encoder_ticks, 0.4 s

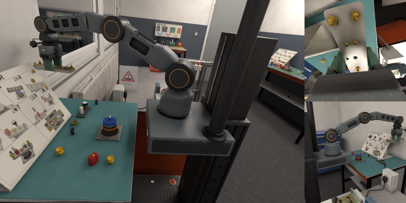R joints 18 57 42 0 81 -9, 650 -193 230, 0 0 -100, -16 -99 0, 56. Torso joints 552. Base. Camera 234 634 480, -10 -89 -44, -99 6 10
2254,2698,2527,2049,2965,1944,56,552,0,0,2048

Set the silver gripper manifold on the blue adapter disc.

2235,2502,2773,2047,2916,1786,46,552,0,0,2048
